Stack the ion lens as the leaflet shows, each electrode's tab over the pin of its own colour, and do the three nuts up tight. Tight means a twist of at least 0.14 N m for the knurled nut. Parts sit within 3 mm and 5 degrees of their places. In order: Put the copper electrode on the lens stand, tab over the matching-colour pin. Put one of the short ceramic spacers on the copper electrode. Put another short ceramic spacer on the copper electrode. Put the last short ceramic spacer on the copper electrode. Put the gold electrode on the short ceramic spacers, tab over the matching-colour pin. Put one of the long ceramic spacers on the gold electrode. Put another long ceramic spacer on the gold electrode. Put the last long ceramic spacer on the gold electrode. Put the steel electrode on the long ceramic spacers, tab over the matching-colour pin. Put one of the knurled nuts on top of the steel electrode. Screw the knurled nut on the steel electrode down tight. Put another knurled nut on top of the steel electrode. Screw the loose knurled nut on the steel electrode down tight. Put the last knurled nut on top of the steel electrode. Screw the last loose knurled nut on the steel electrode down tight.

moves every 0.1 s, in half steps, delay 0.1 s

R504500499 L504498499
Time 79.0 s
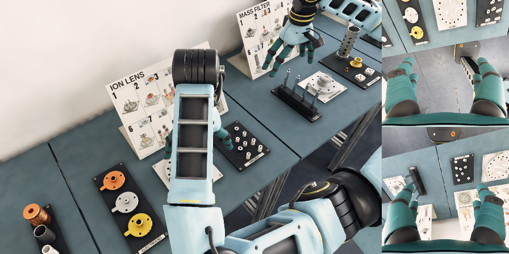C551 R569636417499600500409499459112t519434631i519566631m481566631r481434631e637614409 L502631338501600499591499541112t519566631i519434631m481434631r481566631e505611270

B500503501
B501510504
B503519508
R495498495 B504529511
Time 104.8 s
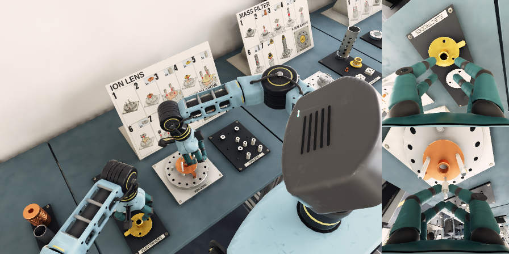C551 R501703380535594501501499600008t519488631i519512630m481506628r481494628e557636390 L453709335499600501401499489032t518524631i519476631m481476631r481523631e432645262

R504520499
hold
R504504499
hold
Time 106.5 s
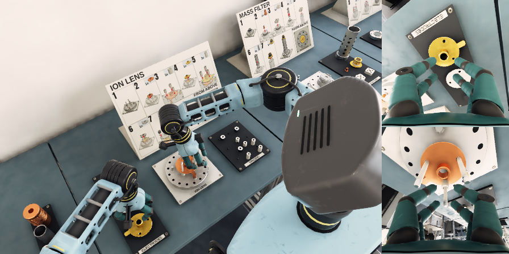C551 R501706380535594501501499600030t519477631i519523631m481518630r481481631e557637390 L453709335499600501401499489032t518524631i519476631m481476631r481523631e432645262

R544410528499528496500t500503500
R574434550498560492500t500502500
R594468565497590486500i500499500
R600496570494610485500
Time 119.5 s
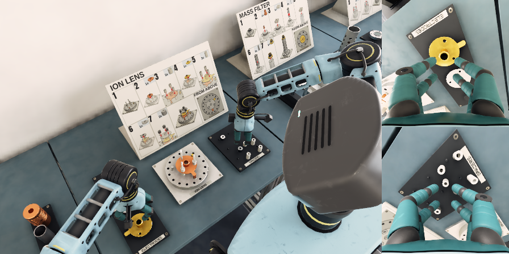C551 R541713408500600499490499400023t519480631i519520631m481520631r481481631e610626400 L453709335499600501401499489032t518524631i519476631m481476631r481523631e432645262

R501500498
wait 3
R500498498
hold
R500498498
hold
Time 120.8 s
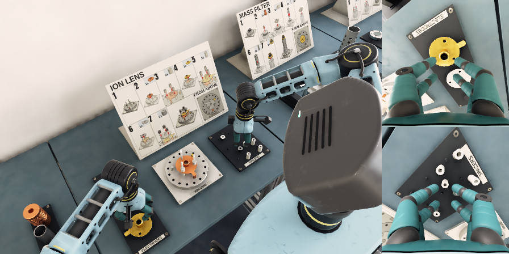C551 R541716408500600499490499400023t519480631i519520631m481520631r481481631e609627400 L453709335499600501401499489032t518524631i519476631m481476631r481523631e432645262

R499522496
R501510498
hold
hold
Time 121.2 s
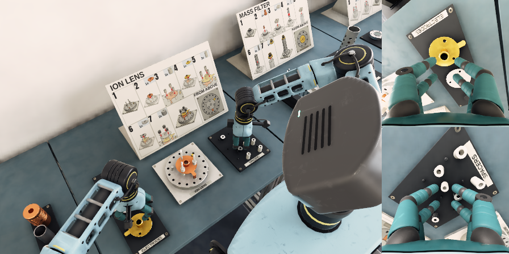C551 R541720407500600499490499400023t519480631i519520631m481520631r481481631e608629401 L453709335499600501401499489032t518524631i519476631m481476631r481523631e432645262

hold
R502500500t500505500i500495500m500495500r500505500
hold
Rt500505500r500505500
Rt500505500i500495500m500495500r500505500
Rt500505500i500495500m500495500r500505500
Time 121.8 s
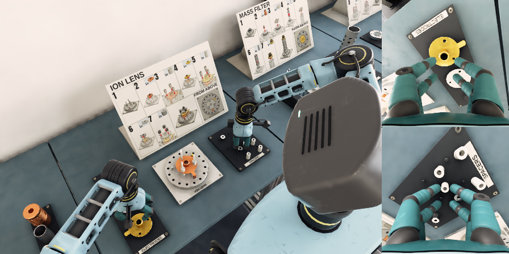C551 R541720408500600499490499400015t519485631i519516631m481516631r481485631e608629401 L453709335499600501401499489032t518524631i519476631m481476631r481523631e432645262

Rt500501500i500499500m500499500r500502500
Rt500504498i500493497m500494497r500507497
Rt500508496i500487494m500489495r500512494
Rt500510495i500484493m500486494r500514493
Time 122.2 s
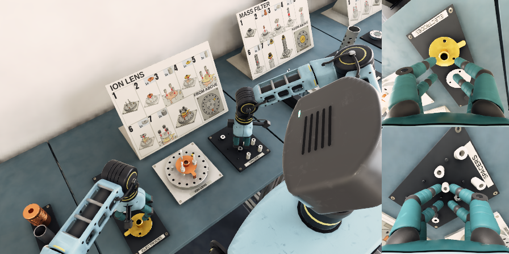C551 R541720408500600499490499400010t519487631i519514631m481512631r481489631e608629401 L453709335499600501401499489032t518524631i519476631m481476631r481523631e432645262

Rt500511496i500484493m500488495r500511495
R502488500t500510496m500491496 L504508499
R500468498 L506524499
R486446495500502500500 L506536499
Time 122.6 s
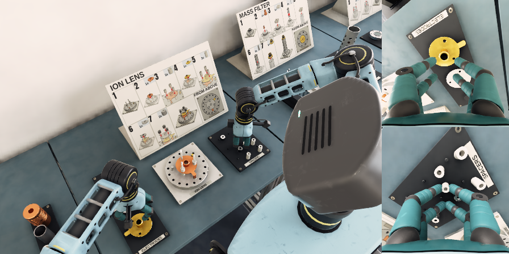C551 R541720408500600499490499400008t519489630i519513630m481506628r481494628e608629401 L453709335499600501401499489032t518524631i519476631m481476631r481523631e432645262

R464428488500506500500 L506536499500502500500
R433420477500514500500e449464502 L503528497
R401424467500524500500
R379430460500534500500
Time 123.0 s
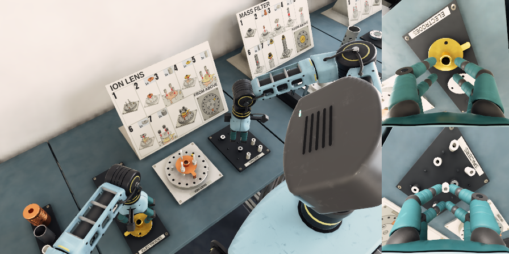C551 R536710406500600499487499401008t519489630i519513630m481506628r481494628e606625401 L454715335499600501401499489032t518524631i519476631m481476631r481523631e432647263

R369434454500540500500
R365436453500544500500
R364438451500544502500
R367446452500542502500
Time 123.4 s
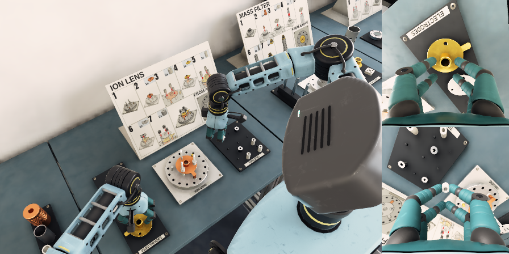C551 R515698400500600499467499406008t519489630i519513630m481506628r481494628e588621400 L454716335499600501401499489032t518524631i519476631m481476631r481523631e432647263

R373458453500536502500
R384474456500530502500
R400492463500522502500
R423508471501514504500
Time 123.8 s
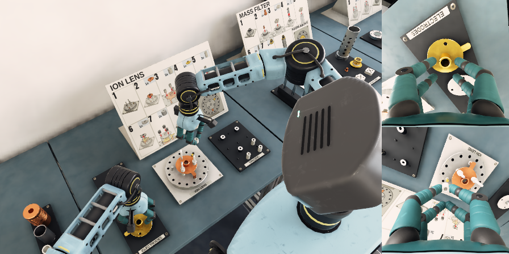C551 R494691392501600499447500415008t519489630i519513630m481506628r481494628e568620394 L454716335499600501401499489032t518524631i519476631m481476631r481523631e432647263

R452522481
R475522490
R493516496
hold
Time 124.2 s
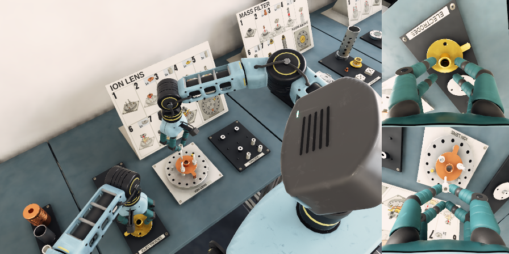C551 R483693388500600499442499418008t519489630i519513630m481506628r481494628e558623389 L454716335499600501401499489032t518524631i519476631m481476631r481523631e432647263

hold
hold
hold
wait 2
R505500503
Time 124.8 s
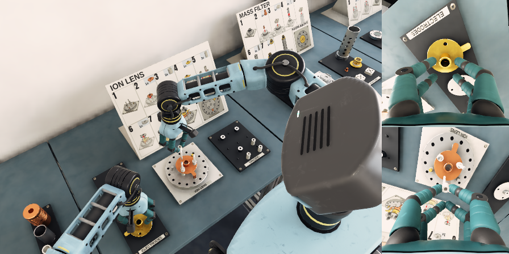C551 R483694388499600500442499418008t519489630i519513630m481506628r481494628e558623389 L454716335499600501401499489032t518524631i519476631m481476631r481523631e432647263

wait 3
R504498499
hold
hold
L504498501t500495500i500510500m500510500r500496500
R506498499
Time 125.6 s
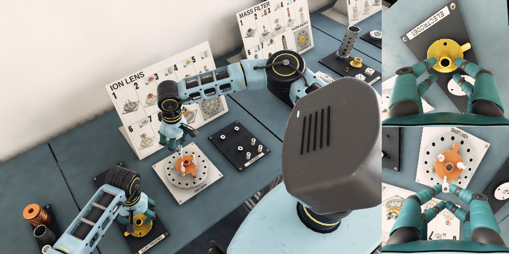C551 R483694388499600500442499418008t519489630i519513630m481506628r481494628e558623389 L454716335499600501401499489032t518524631i519476631m481476631r481523631e432647263

R506500501 Lt500495500i500504500m500504500
R506502501 Lt500495500i500504500m500504500r500496500
R504504499 Lt501500500i500499500r500496500
R504506499 Lr500496500
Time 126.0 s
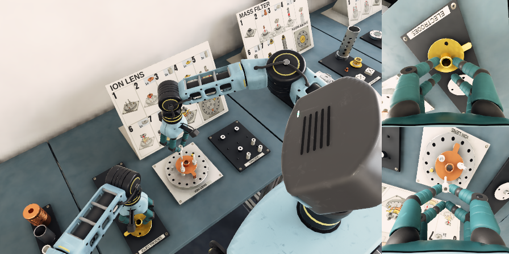C551 R484694389499600500442499418008t519489630i519513630m481506628r481494628e558623389 L454716335499600501401499489020t518519631i519483631m481483631r481519631e432647263

R504506499 Lt500498500i500501500m500501500r500501500
R504508499 Lt500493498i500508497m500506497r500495498
R504508499 Lt500489497i500514495m500512495r500489496
R504510499 Lt500488495i500518493m500515493r500485494
